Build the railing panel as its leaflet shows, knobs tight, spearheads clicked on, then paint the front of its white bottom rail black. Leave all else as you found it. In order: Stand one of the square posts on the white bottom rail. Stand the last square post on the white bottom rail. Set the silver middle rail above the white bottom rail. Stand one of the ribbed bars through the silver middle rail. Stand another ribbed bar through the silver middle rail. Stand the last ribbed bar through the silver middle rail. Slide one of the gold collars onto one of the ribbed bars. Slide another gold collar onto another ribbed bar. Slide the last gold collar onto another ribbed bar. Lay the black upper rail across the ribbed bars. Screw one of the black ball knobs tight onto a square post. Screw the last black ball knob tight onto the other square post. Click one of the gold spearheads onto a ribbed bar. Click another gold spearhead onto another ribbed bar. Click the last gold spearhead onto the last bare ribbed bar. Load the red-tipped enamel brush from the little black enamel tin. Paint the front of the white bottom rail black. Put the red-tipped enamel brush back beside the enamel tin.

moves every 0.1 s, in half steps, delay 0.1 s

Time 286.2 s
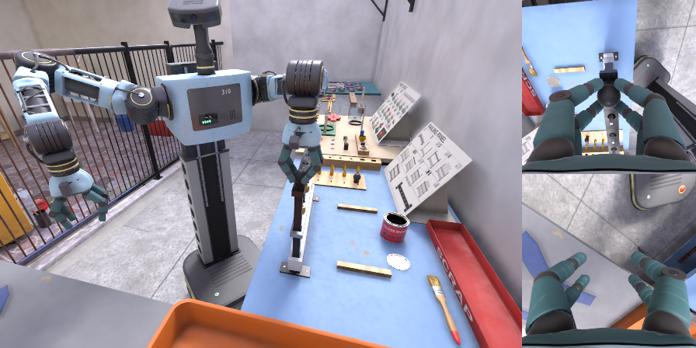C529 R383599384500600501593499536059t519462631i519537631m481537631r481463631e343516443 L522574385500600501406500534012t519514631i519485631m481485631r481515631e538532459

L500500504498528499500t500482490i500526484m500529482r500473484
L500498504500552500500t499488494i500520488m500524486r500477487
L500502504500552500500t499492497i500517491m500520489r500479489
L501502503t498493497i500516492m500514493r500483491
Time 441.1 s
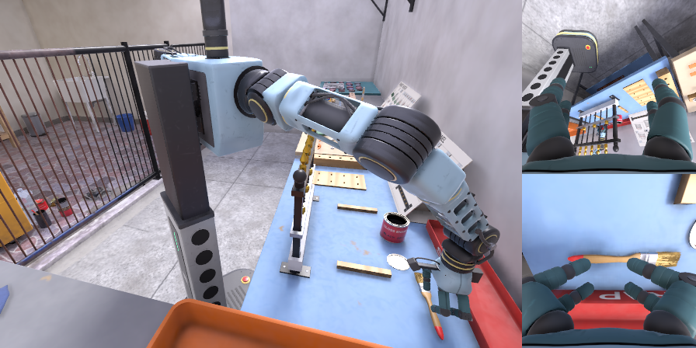C529 R603645348500600500524500597041t519472613i519528613m481528612r481472612e549537339 L472579570521592468583500556112t518566631i519434631m481434631r481566631e399518544

R502500514500434500500t500504498i500494497m500494497r500506497
R503500517501414498500t500499500i500501500m500501500r500499500
R503500521501400498500t500504498i500494497m500494497r500506497
R505500522501392498500t500499500i500502500m500502500r500498500
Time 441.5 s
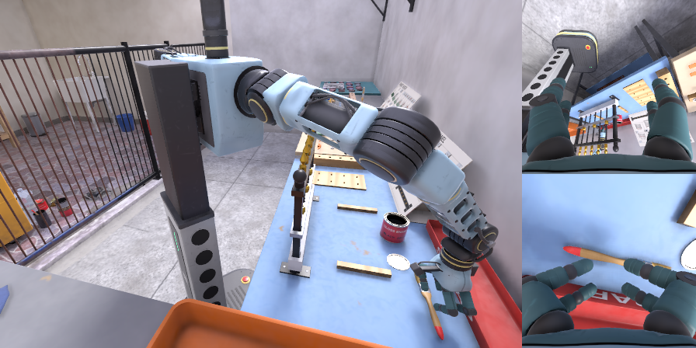C529 R603645350500600500493500600034t519474612i519524611m481524611r481476611e549538339 L472579571521592468583500556112t518566631i519434631m481434631r481566631e399518544

R507500523498388499500t500503498i500495497m500496497r500504497
R507500523498386499500t500499499i500503499m500503500r500497500
R505500522498388499500i500502499m500502500r500498500
R506500520500396500500m500503500
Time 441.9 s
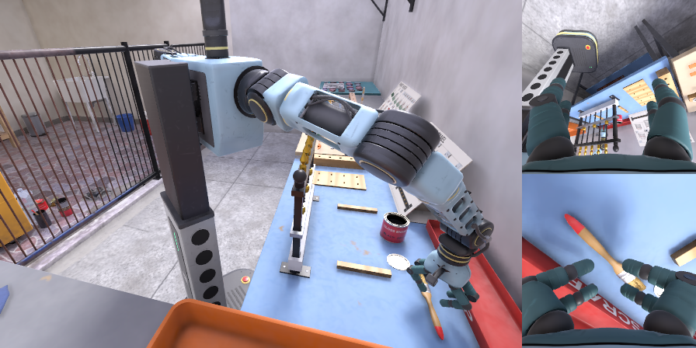C529 R605645354500600500439500579031t519476610i519522610m481523609r481478609e550539340 L472579571521592468583500556112t518566631i519434631m481434631r481566631e399518544

R503500517500408500500i500501500m500501500r500499500
R502500514500428500500
R502500510500448500500
R501500507500468500500
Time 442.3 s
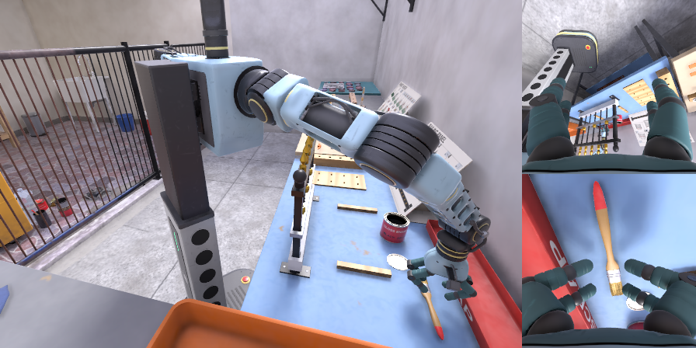C529 R605645357500600500408500538035t519474610i519525610m481525610r481475610e550540340 L472579571521592468583500556112t518566631i519434631m481434631r481566631e399518544

hold
hold
hold
hold
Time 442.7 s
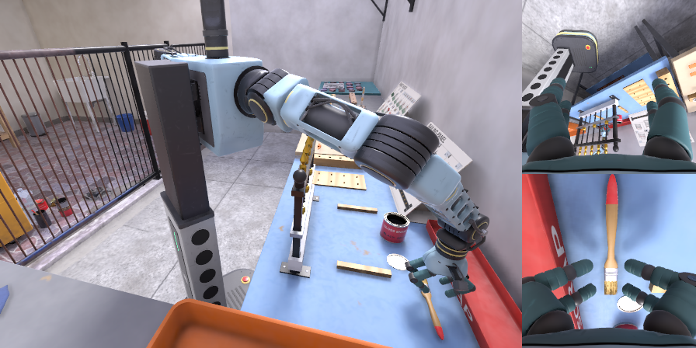C529 R606646358500600500403500525035t519474610i519525610m481525610r481475610e550541341 L472579571521592468583500556112t518566631i519434631m481434631r481566631e399518544

hold
R496516500
R494532499501502498500
R493546501
R493550501
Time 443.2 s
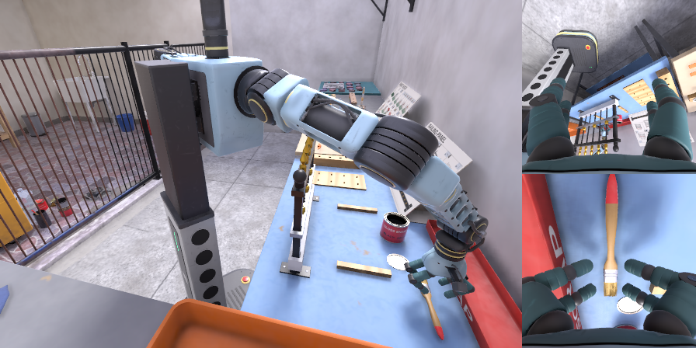C529 R605647358500600500403500525035t519474610i519525610m481525610r481475610e551542341 L472579571521592468583500556112t518566631i519434631m481434631r481566631e399518544

R495546502
R496540500
R497526501
R498514499
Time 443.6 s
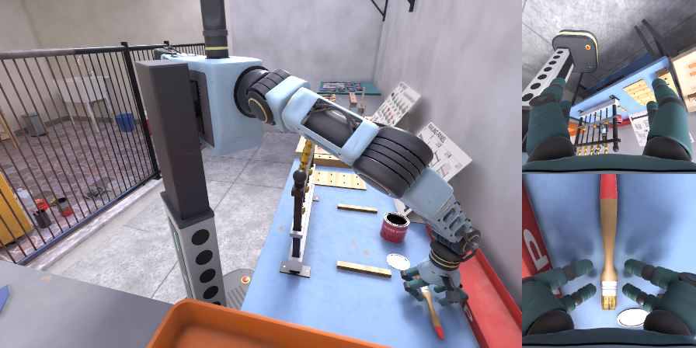C529 R605655358500600501403500526035t519474610i519525610m481525610r481475610e551547343 L472579571521592468583500556112t518566631i519434631m481434631r481566631e399518544

hold
hold
hold
Rt500501500
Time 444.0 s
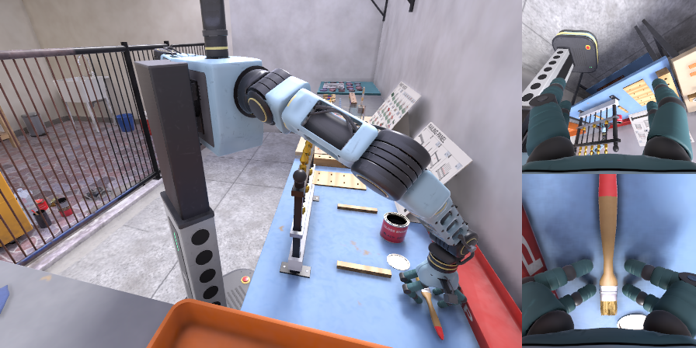C529 R605656358500600500403500526034t519475610i519525609m481525610r481475610e551548344 L472579571521592468583500556112t518566631i519434631m481434631r481566631e399518544

hold
Rt500501499
Rt500504499i500495499m500496499r500504499
Rt500504499
Rt500505500i500495500m500495500r500504500
Rt500505500i500495500m500495500r500505500
Rt500505500i500495500m500495500r500505500
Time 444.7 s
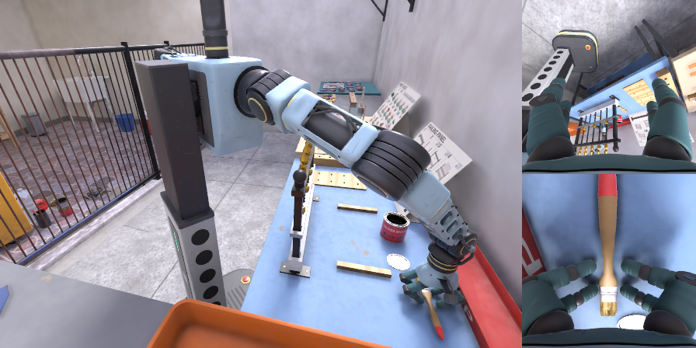C529 R605657358500600500403500526026t519479609i519521609m481521609r481479609e551548344 L472579571521592468583500556112t518566631i519434631m481434631r481566631e399518544

Rt500505500i500495500m500495500r500505500
Rt500505500i500495500m500501500r500500499
Rt500505500i500495500r500499499
Rt500505500i500495500m500501499
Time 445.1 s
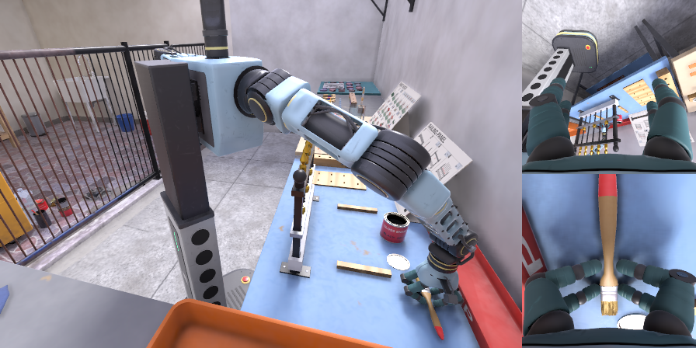C529 R605657358500600500403500526014t519485609i519515609m481519610r481481610e551548344 L472579571521592468583500556112t518566631i519434631m481434631r481566631e399518544

Rt500505500i500495500
Rt500501500i500495500
Rt500502499i500497498m500495498r500505498
Rt500507494i500490491m500487492r500513492
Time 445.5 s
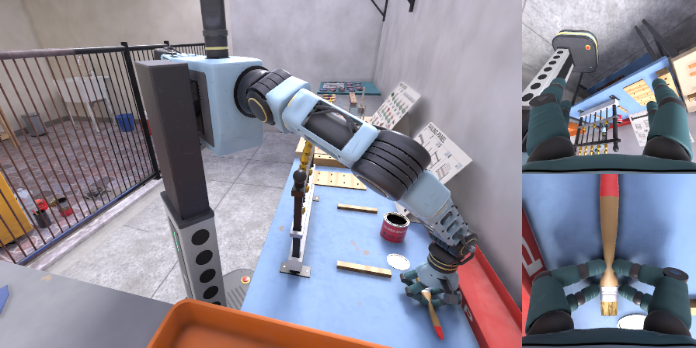C529 R605657358500600500403500526005t519490609i519511609m481520609r481480609e551548344 L472579571521592468583500556112t518566631i519434631m481434631r481566631e399518544

Rt500511489i500484484m500482486r500519486
Rt500511490i500483485m500482486r500519486
Rt500509493i500486488
hold
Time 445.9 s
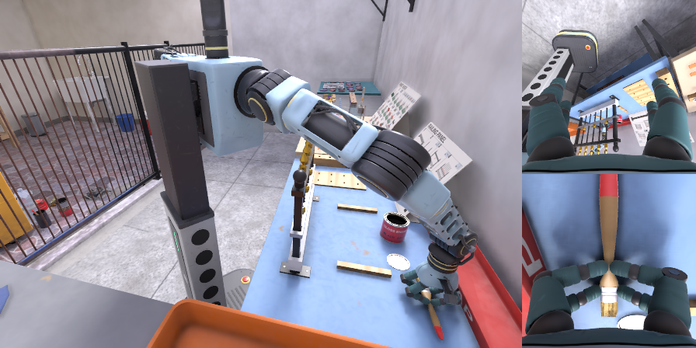C529 R605657358500600500403500526001t519492607i519509607m481517608r481483608e551548344 L472579571521592468583500556112t518566631i519434631m481434631r481566631e399518544

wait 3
R498492499
R498486499
R498480499
R500476500
R500470500
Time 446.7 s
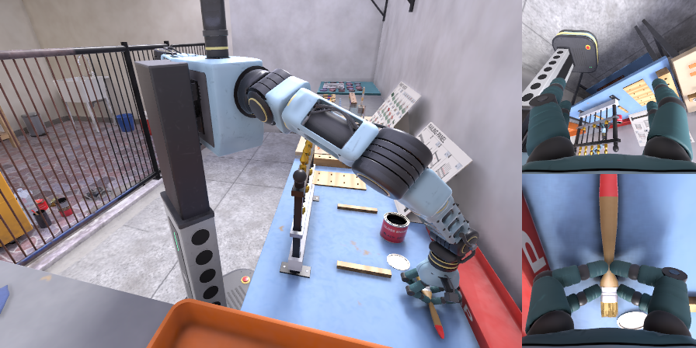C529 R605655358500600500403500526001t519492607i519509607m481517608r481483608e551547343 L472579571521592468583500556112t518566631i519434631m481434631r481566631e399518544

R500462500
R498460499
R498460499
R498472499
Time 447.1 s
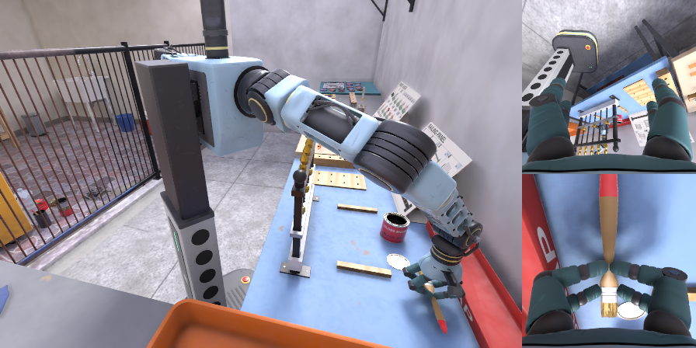C529 R605650358501600500403501526001t519492607i519509607m481517608r481483608e551543342 L472579571521592468583500556112t518566631i519434631m481434631r481566631e399518544

hold
hold
hold
R498498499t500509494i500486489m500482486r500518485
hold
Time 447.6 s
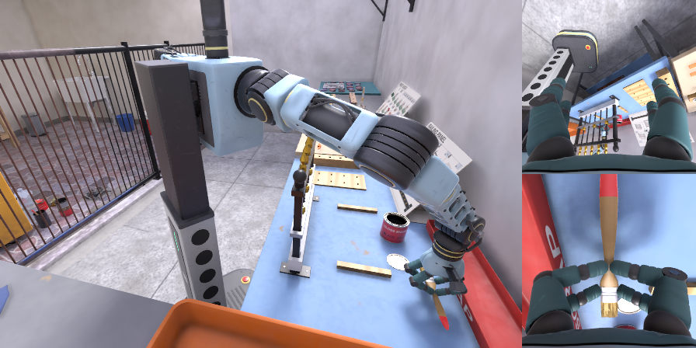C529 R605647358500600500403500526001t519492607i519509607m481517608r481483608e550541341 L472579571521592468583500556112t518566631i519434631m481434631r481566631e399518544

hold
R504490511495488502500
R510478525489476504500
R518464542481462507500
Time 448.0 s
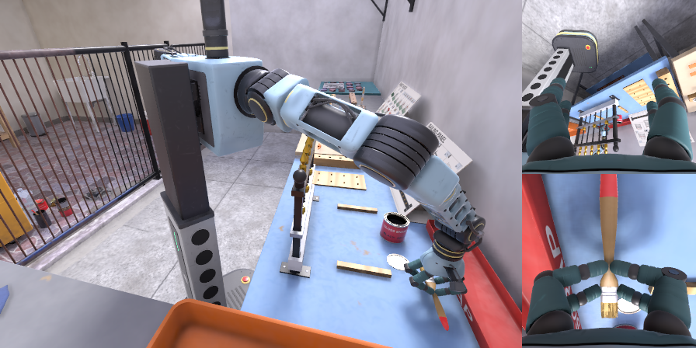C529 R605647358500600500403500525001t519492607i519509607m481517608r481483608e550541341 L472579570521592468583500556112t518566631i519434631m481434631r481566631e399518544

R525454554474450508500
R528448562472444509500e527516531
R531444566468440507500
R532442568465440503500
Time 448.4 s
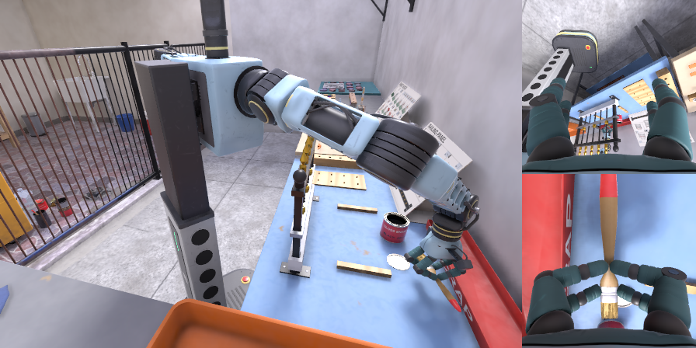C529 R608641365497599489400498501001t519492607i519509607m481517608r481483608e553543343 L472579571521593468583500556112t518566631i519434631m481434631r481566631e399518544

R531442570463442498500
R532440573460444490500
R531440575459446485500
R531438575458448482500
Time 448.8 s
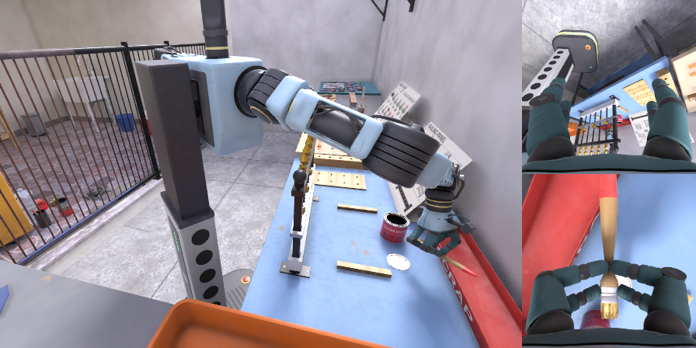C529 R613632375504595470405494471000t519492607i519508607m481517608r481483608e557546349 L472579571521593468583500556112t518566631i519434631m481434631r481566631e399518543

R531438575458450477500
R531438575457456470500
R532438577457460464500
R528442576458464458500
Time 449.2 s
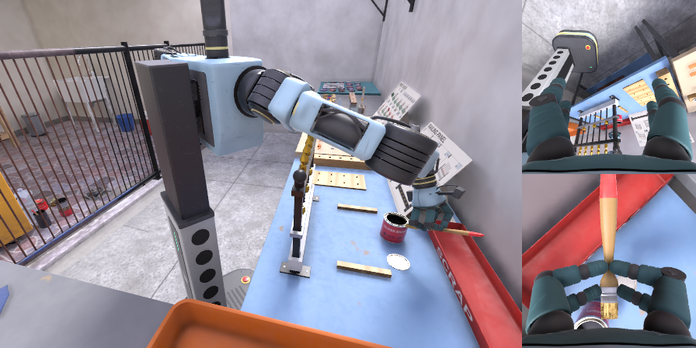C529 R619622387524585453415495447000t519492608i519508607m481517608r481483608e561548356 L472579571521593468583500556112t518566631i519434631m481434631r481566631e399518543

R525452574461468457500
R516478563469474463500
R506504552479482474500
R498526537487490485500
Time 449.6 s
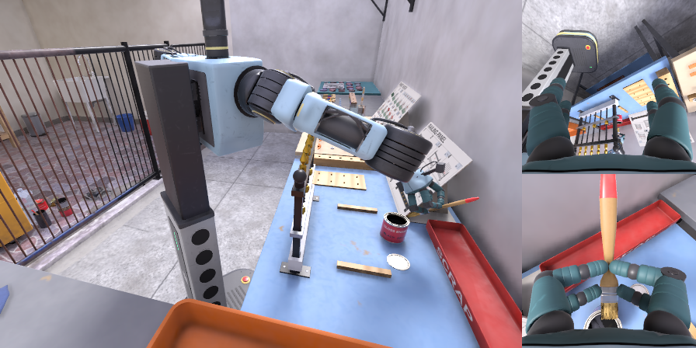C529 R624614398549566444426499433000t519492608i519508607m481517608r481483608e565552364 L472579571521592468583500556112t518566631i519434631m481434631r481566631e399518543

R493536523
R492530512
hold
hold
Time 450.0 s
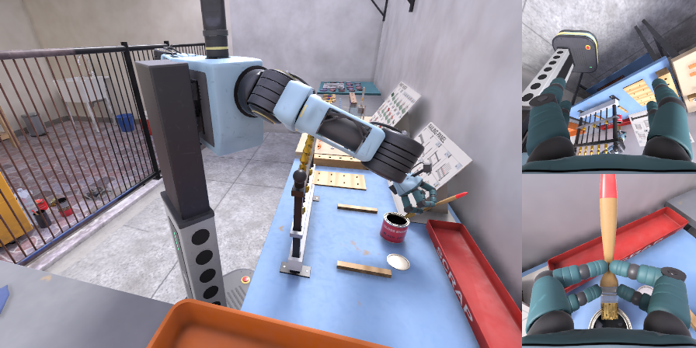C529 R624618403556560442428500430000t519492608i519508607m481517608r481483608e565556369 L472579571521592468583500556112t518566631i519434631m481434631r481566631e399518543

hold
hold
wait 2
R492508503499500497500
R485518508498498495500
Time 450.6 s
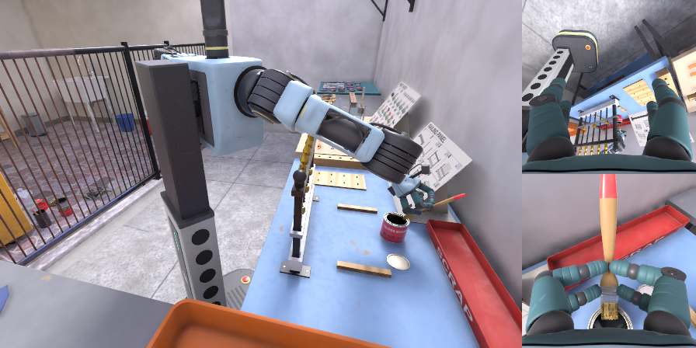C529 R624619403556560443429500430001t519492608i519508607m481517608r481483608e565556370 L472579571521592468583500556112t518566631i519434631m481434631r481566631e399518543

R478530514
R475538519
R473544525
R472548526500500500500
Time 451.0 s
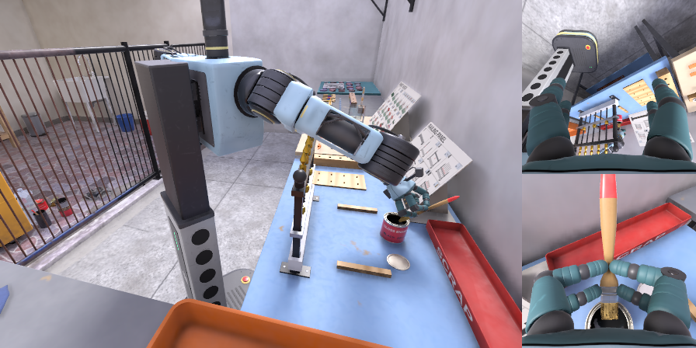C529 R621623405558558442429501430001t519492608i519508608m481517608r481483608e565559372 L472579571521592468583500556112t518566631i519434631m481434631r481566631e399518543

R474544523
R477536520
R485524513
hold
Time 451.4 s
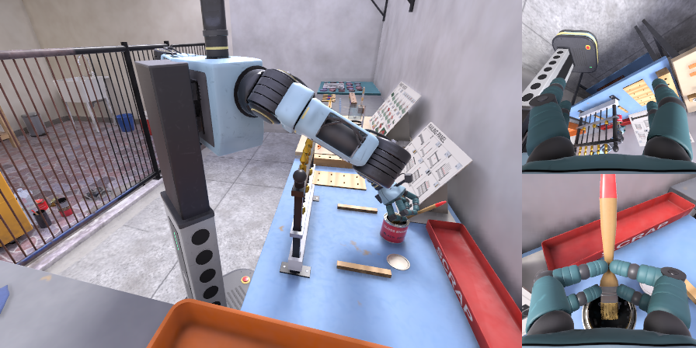C529 R617630409558557442429500430001t519492608i519508608m481517608r481483608e564563376 L472579571521592468583500556112t518566631i519434631m481434631r481566631e399518543

hold
R499498497
R504488491
R512476484
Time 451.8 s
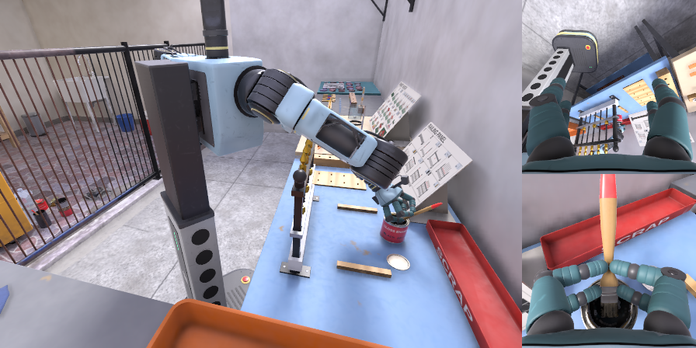C529 R616631410558558442429500430001t519491608i519508608m481517608r481483608e564564377 L472579571521592468583500556112t518566631i519434631m481434631r481566631e399518543

R521460475
R528448469
R530442465
R532438466
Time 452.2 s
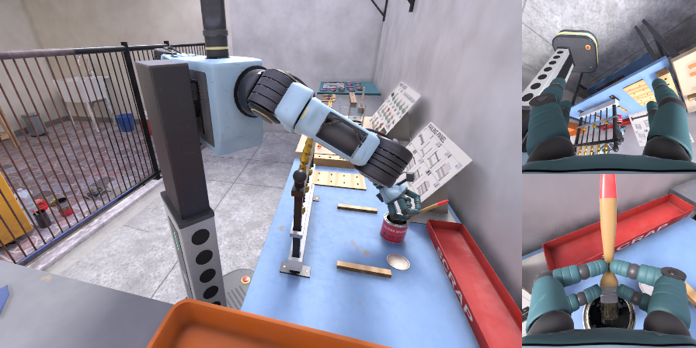C529 R619626407558558442429501429001t519491608i519509608m481517608r481483608e564561374 L472579571521592468583500556112t518566631i519434631m481434631r481566631e399518543

R527432471
R521428475
R516434481
R510446485
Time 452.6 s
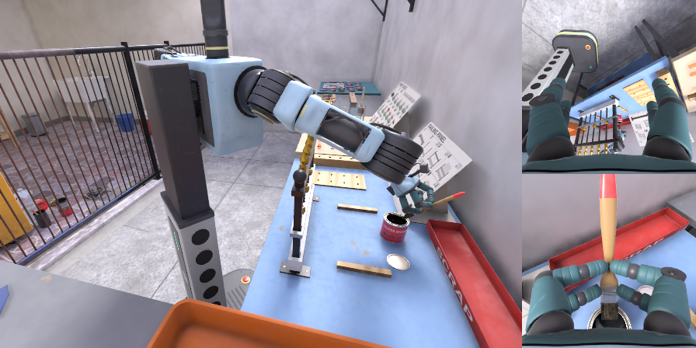C529 R623616403558558443429501429001t519491608i519509608m481517608r481483608e565556369 L472579571521592468583500556112t518566631i519434631m481434631r481566631e399518543

R506464492
R503480495
hold
hold
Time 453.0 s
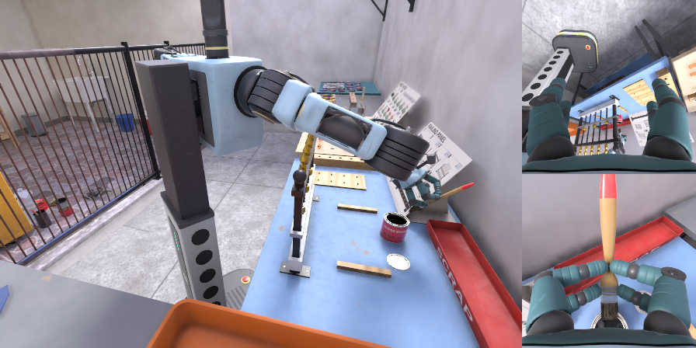C529 R625610401558558442429501429001t519491608i519509608m481517608r481483608e565553366 L472579571521592468583500556112t518566631i519434631m481434631r481566631e399518543

hold
R499498497505510498500
R499496497514518498500
R501492498524532496500
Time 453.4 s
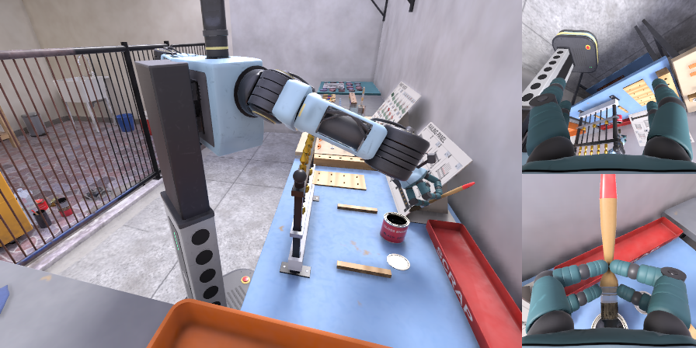C529 R625609401557558442428501430001t519491608i519509608m481517608r481483608e565553366 L472579571521592468583500556112t518566631i519434631m481434631r481566631e399518543

R501488498533542496500
R501486498537550496500
R501486498540554495500
R501486498543556494500
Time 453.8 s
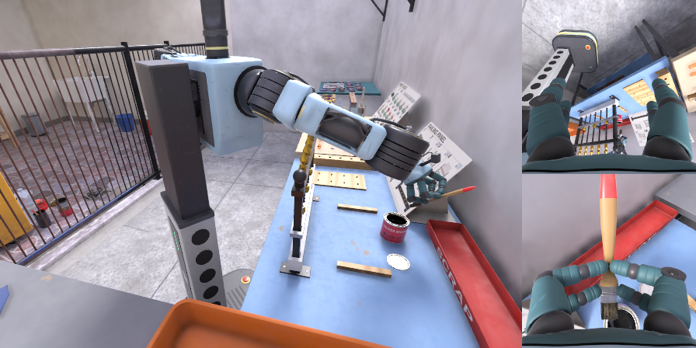C529 R625608401547566441416512446001t519492608i519509608m481517608r481483608e566553367 L472579571521592468583500556112t518566631i519434631m481434631r481566631e399518543

R501486498543558494500
R502486496540558495500
R501486498540558495500
R501486498537560496500
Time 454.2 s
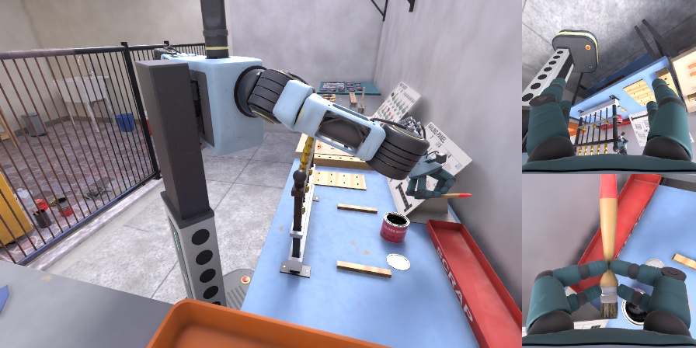C529 R625607401534576444406522474001t519492608i519509608m481517608r481483608e566552368 L472579571521592468583500556112t518566631i519434631m481434631r481566631e399518543

R502486496537560496500i500485486m500482485r500517486e503490499
R502486496537560496500
R502486496537560496500
R500488496537560496500
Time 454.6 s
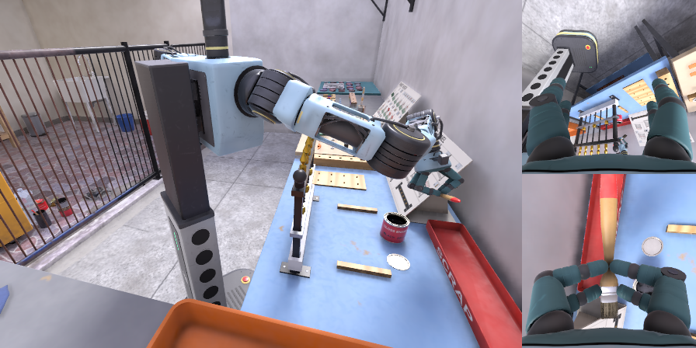C529 R625605401519586452404526510001t519492608i519509608m481517608r481483608e567551368 L472579571521592468583500556112t518566631i519434631m481434631r481566631e399518543

R500488496537562498500m500484487r500514490
R501488494536562499500
R500486496535562501500i500484484r500513491
R500488496536562504500
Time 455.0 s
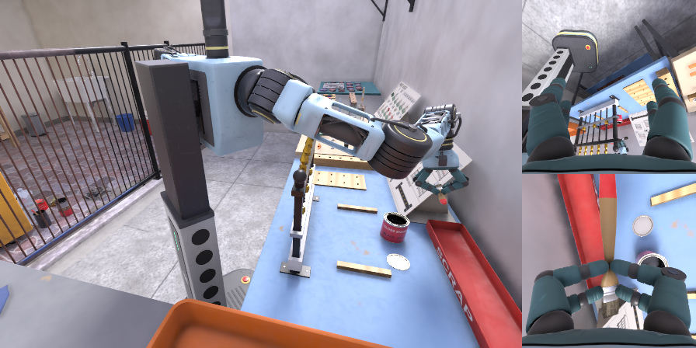C529 R625603401506595468416522549001t519492607i519509609m481516607r481485605e566551366 L472579571521592468583500556112t518566631i519434631m481434631r481566631e399518543

R500488496536562504500
R500486496534560503500
R501484494532556502500
R500474496524540500500i500484483r500513492
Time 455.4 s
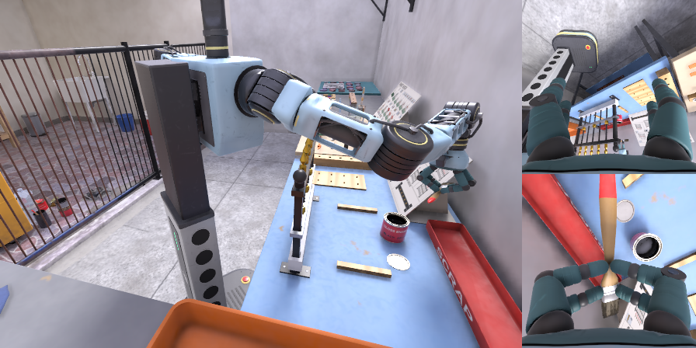C529 R625602401497599484434510574001t519492607i519509609m481516607r481485605e565551364 L472579571521592468583500556112t518566631i519434631m481434631r481566631e399518543

R499470497515524501500
R498474499
R498482499
hold
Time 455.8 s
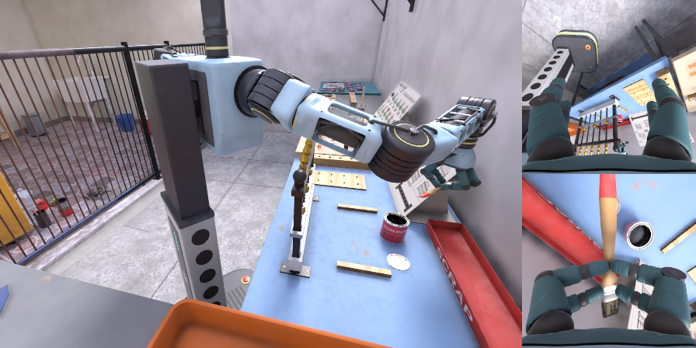C529 R625598401495600497452500588001t519492607i519509609m481516608r481485605e564550361 L472579571521592468583500556112t518566631i519434631m481434631r481566631e399518543

Ri500484482r500513493
hold
hold
B499503500
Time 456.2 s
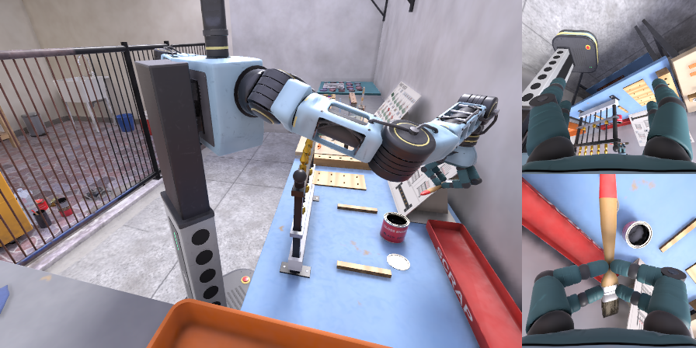C529 R625597401495600498452500588001t519492607i519509609m481516608r481485606e564549361 L472579571521592468583500556112t518566631i519434631m481434631r481566631e399518543

B494511499
Ri500484481m500484485r500512494 B488522498
R490494502 B482534497
B477544496
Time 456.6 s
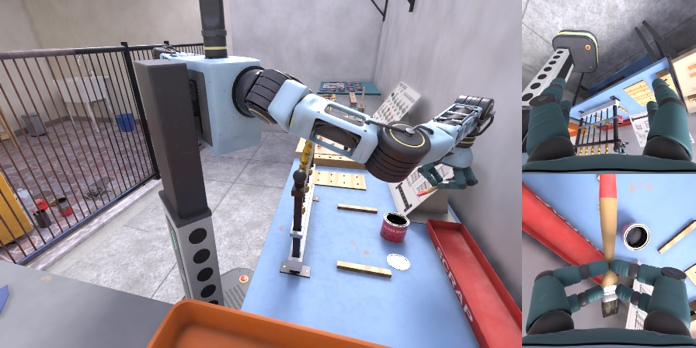C529 R622598402494600498452499588001t519492607i519509609m481516608r481485606e559549363 L470579572521593469583501556112t518566631i519434631m481434631r481566631e395518546

B473552496
B471556496
B470558495
B470557495
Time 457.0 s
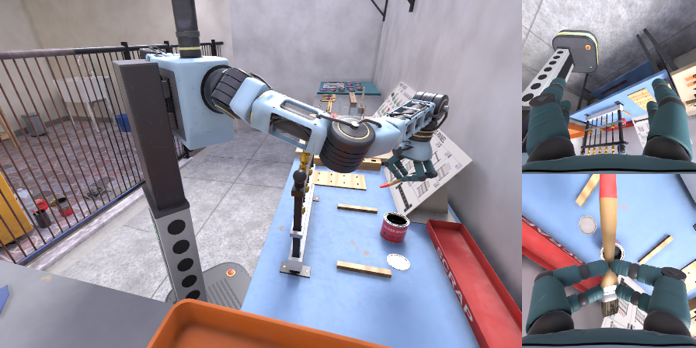C529 R600596413495600498453500588001t519492608i519509609m481516608r481485606e539549373 L449579584521592468583500555112t518566631i519434631m481434631r481566631e376518558

Ri500483480r500512495 B473553495
B476545496
B481536497
B486526498
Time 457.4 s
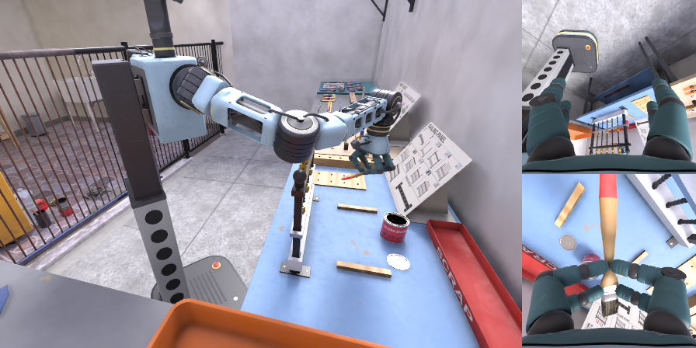C529 R578596424495600497454500589001t519492608i519509609m481516608r481485606e516549385 L430579597521592468584500554112t518566631i519434631m481434631r481566631e356518572

B493514499
hold
hold
hold
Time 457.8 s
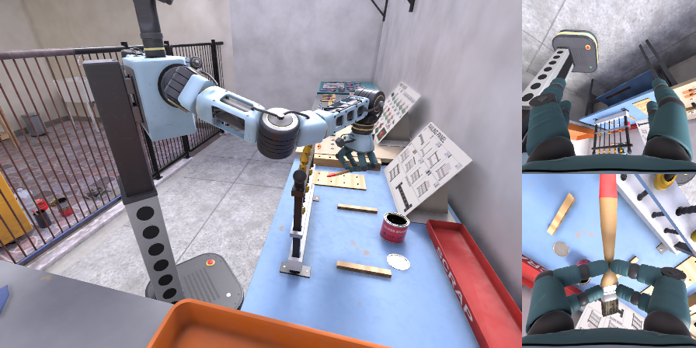C529 R571596427495600498455500589001t519492608i519509609m481516608r481485607e509549389 L423579601520592468584500554112t518566631i519434631m481434631r481566631e350518576

Ri500483479r500512495
hold
hold
hold
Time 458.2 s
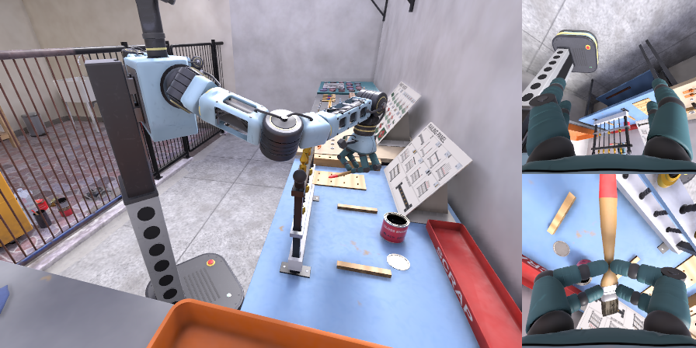C529 R572597427495600498455500589001t519492608i519509609m481516608r481485607e509549388 L424579601520592468584500554112t518566631i519434631m481434631r481566631e350518576

hold
hold
hold
hold
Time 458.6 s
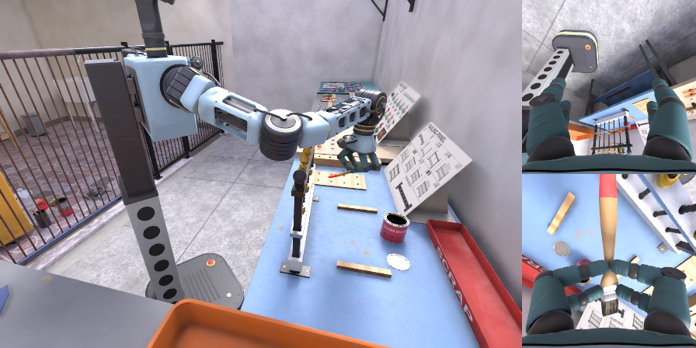C529 R572597427494600498455500589001t519492608i519509609m481516608r481485607e509549389 L424579601520592468584500554112t518566631i519434631m481434631r481566631e350518576

R498482499
R498462499i500483478
R498432499
R496406498
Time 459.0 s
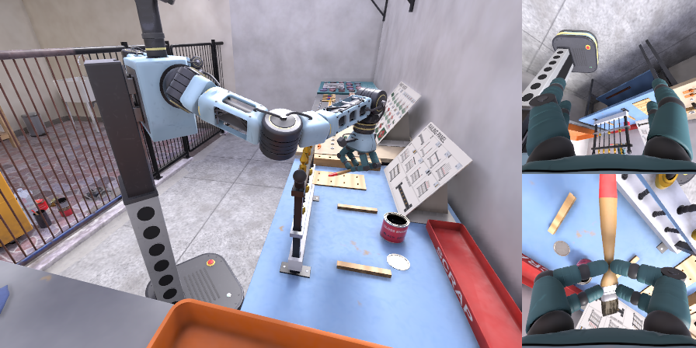C529 R572595427495600498455500589001t519492608i519509608m481516608r481485607e509549389 L424579601520592468584500554112t518566631i519434631m481434631r481566631e350518576

R492380503e516462508
R485366513e518448509
R468370529e514438502
R451386547e511440501
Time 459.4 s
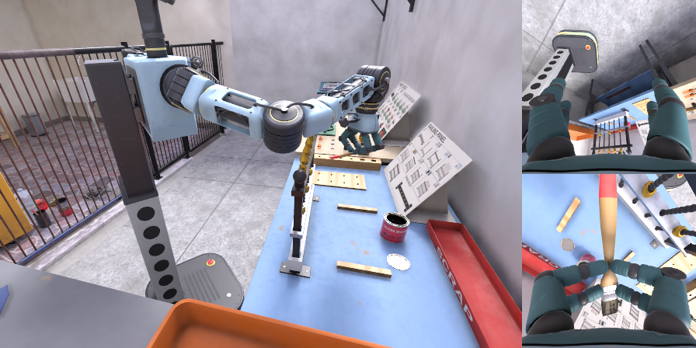C529 R571579427495600498455500589001t519492608i519509608m481516608r481485607e511544389 L424579601520592468584500554112t518566631i519434631m481434631r481566631e350518576

R429416570e508454502
R411444588e508466506
R398470602e507472508
R391486607e508472511
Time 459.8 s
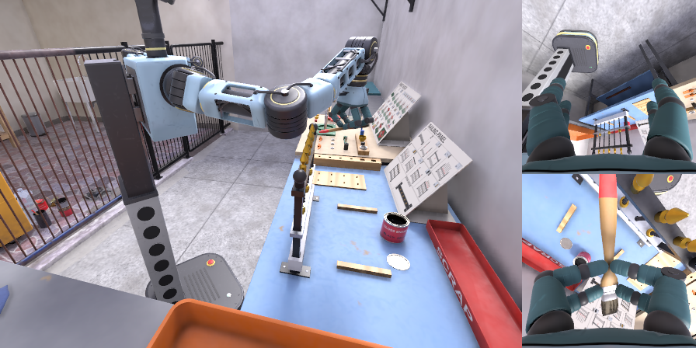C529 R562564437496600497455500589001t519492608i519509608m481516608r481485607e513536389 L424579601520592468584500554112t518566631i519434631m481434631r481566631e350518576

R387494610e514470522
R387498612e517472530
R385500611i500483477r500512495e522474542
R387504612e523474553 Le502500501
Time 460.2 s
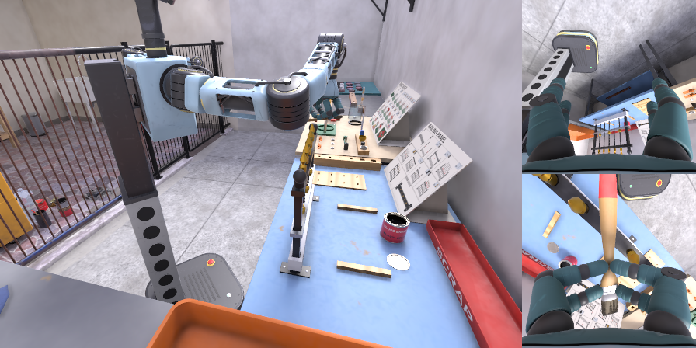C529 R548562452496600497455501589001t519492608i519509608m481516608r481485607e514531391 L424579601520592468584500554112t518566631i519434631m481434631r481566631e350518576

R388516608e523480562
R395532603e523492564
R411560588e517512557
R429588570e512528544
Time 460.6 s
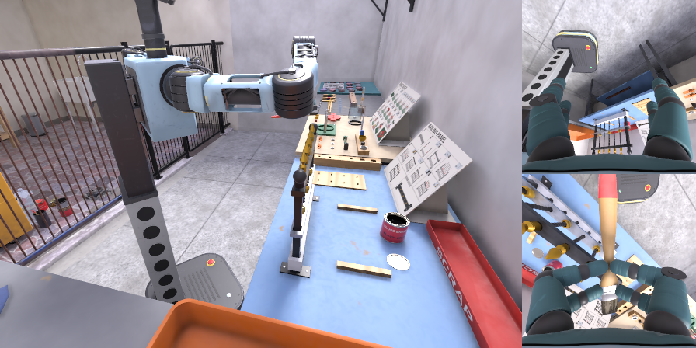C529 R529563471496600497455501589001t519492608i519509608m481516608r481484608e518528400 L424579601520592468584500554112t518566631i519434631m481434631r481566631e350518576

R452618546e507542528 Le503506504
R470638526e500552513
R483652512e496556503
R492656503e492564498
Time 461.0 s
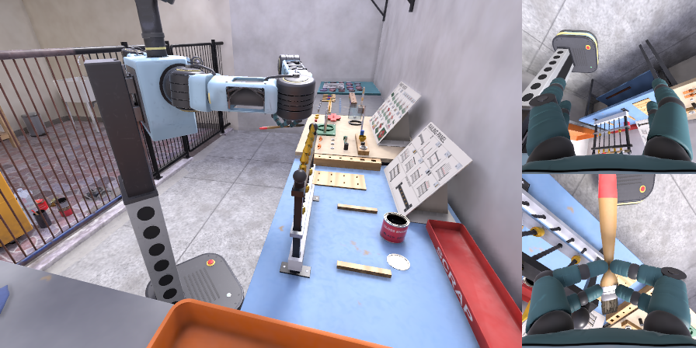C529 R521579480495600496455501589001t519492608i519509608m481516608r481484608e520533406 L424579601520592468584500554112t518566631i519434631m481434631r481566631e350518576

R496660500
R496660498
R497662496m500484486r500514493
R495660496
